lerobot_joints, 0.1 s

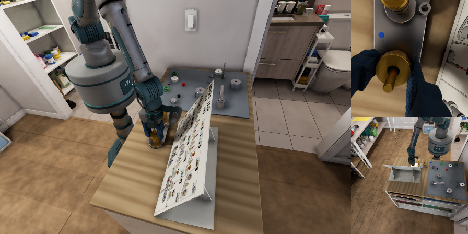R joints 38 51 101 0 28 57, 470 -339 48, 0 0 -100, 100 -8 0, 43. Torso joints 305. Base. Camera 693 -761 615, -23 68 -70, 97 24 -8
{"j1.pos": 37.7, "j2.pos": 50.6, "j3.pos": 100.8, "j4.pos": 0.4, "j5.pos": 28.5, "j6.pos": 56.8, "grip.pos": 47, "t1.pos": 305.0, "forward.pos": 0.0, "left.pos": 0.0, "turn_left.pos": 0.0}

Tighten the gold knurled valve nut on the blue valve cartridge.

{"j1.pos": 37.5, "j2.pos": 50.8, "j3.pos": 100.6, "j4.pos": -0.5, "j5.pos": 28.3, "j6.pos": 61.7, "grip.pos": 42, "t1.pos": 305.0, "forward.pos": 0.0, "left.pos": 0.0, "turn_left.pos": 0.0}
